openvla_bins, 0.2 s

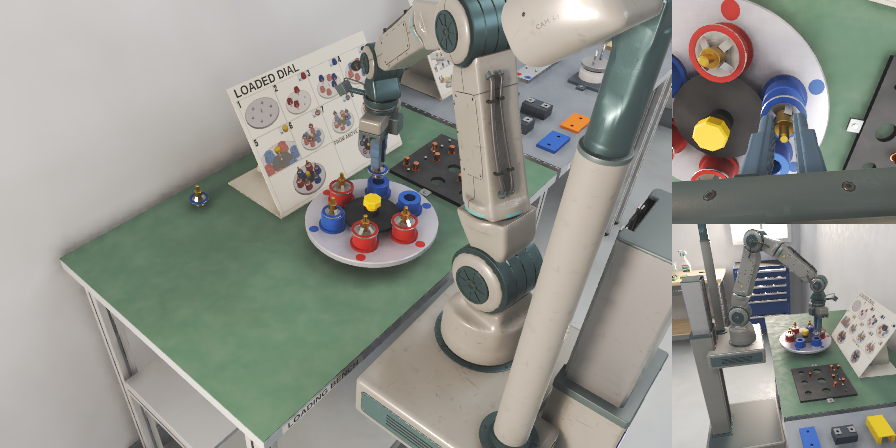R 89 -138 1319, 0 77 64, 44 -58 69, 15. Base. Camera 885, 0 -76 -64

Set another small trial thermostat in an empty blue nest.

129 131 130 128 128 128 0 128 128 128
